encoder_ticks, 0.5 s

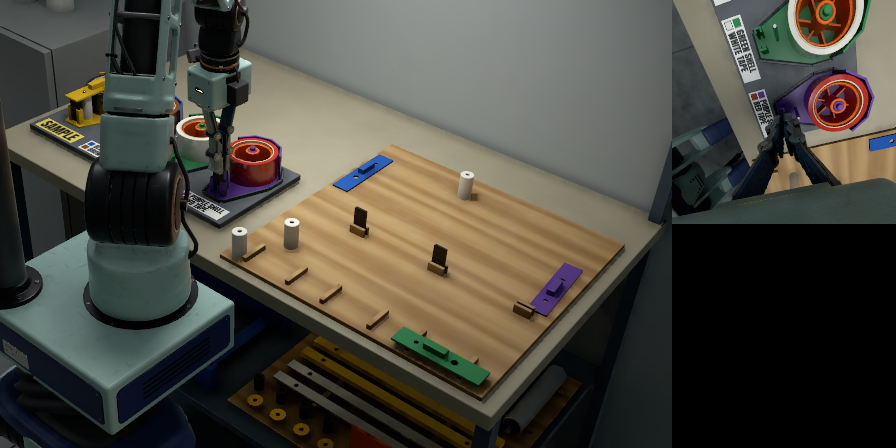R joints -36 25 -8 113 6 43 115, 413 221 88, -1 0 -100, 100 0 -1, 3. Torso joints 353. Base. Camera -630 -768 954, 67 47 -57, 61 -79 7
1633,2329,1956,3330,2111,2540,3357,3,353,0,0,2048

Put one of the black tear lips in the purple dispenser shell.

1632,2349,1959,3337,2114,2513,3357,0,353,0,0,2048
